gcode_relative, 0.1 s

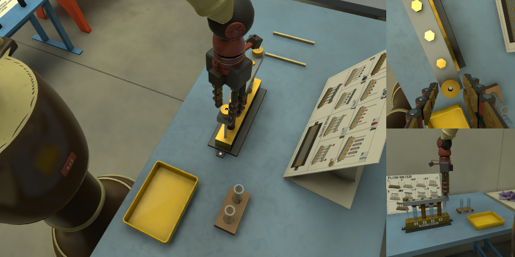R 564 236 1035, 0 0 -100, 88 -48 0, 42. Camera 648 -201 1668, -20 48 -86, 96 28 -7

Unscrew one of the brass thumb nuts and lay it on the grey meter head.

G91 G1 X0.0 Y0.0 Z0.0 A-0.1 B-0.1 C-6.4 S23.1
